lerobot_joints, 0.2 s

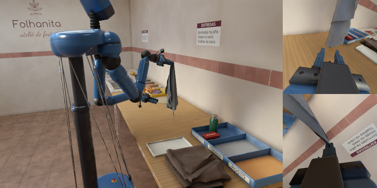R joints -40 34 121 -39 -90 -133, 598 32 509, 94 -3 -33, 20 86 48, 2. L joints 15 -14 109 71 -57 -75, 508 150 170, 76 -61 -23, -63 -78 0, 35. Torso joints 727. Base. Camera -116 -1397 720, 29 92 -28, 95 -31 -4
{"right_j1.pos": -39.6, "right_j2.pos": 33.7, "right_j3.pos": 121.5, "right_j4.pos": -38.8, "right_j5.pos": -90.1, "right_j6.pos": -133.4, "right_grip.pos": 2, "left_j1.pos": 15.3, "left_j2.pos": -13.8, "left_j3.pos": 108.8, "left_j4.pos": 71.0, "left_j5.pos": -56.9, "left_j6.pos": -75.0, "left_grip.pos": 37, "t1.pos": 727.4, "forward.pos": 0.0, "left.pos": 0.0, "turn_left.pos": 0.0}

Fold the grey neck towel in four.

{"right_j1.pos": -39.9, "right_j2.pos": 35.5, "right_j3.pos": 119.6, "right_j4.pos": -40.3, "right_j5.pos": -92.7, "right_j6.pos": -125.5, "right_grip.pos": 0, "left_j1.pos": 15.3, "left_j2.pos": -13.9, "left_j3.pos": 108.8, "left_j4.pos": 71.0, "left_j5.pos": -56.9, "left_j6.pos": -75.0, "left_grip.pos": 37, "t1.pos": 727.4, "forward.pos": 0.0, "left.pos": -0.1, "turn_left.pos": 0.0}
